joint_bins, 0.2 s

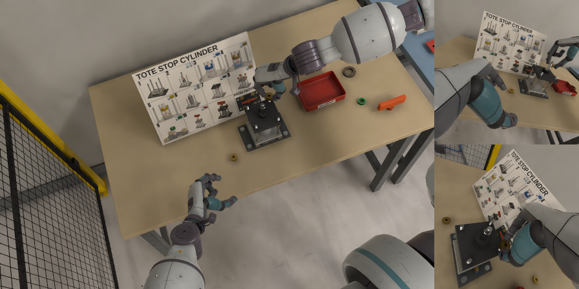R joints 125 33 -112 102 65 -44 52, 766 11 173, 0 0 -100, 85 53 0, 10, tips 22 35 153, 24 77 155, 9 56 79. L joints -8 97 1 120 -11 6 148, 575 315 140, 3 -77 -64, -100 -3 0, 42, tips 21 -15 153, 21 -101 154, 8 -54 93. Torso joints 452. Base. Camera 121 445 1350, 44 -14 -89, -52 -85 -12

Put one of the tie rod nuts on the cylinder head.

127 128 128 128 126 128 129 0 128 128 128 128 128 128 128 128 128 129 128 127 128 128 128 128 92 128 128 128 128 128 128 128 128 128 128 128 128 128
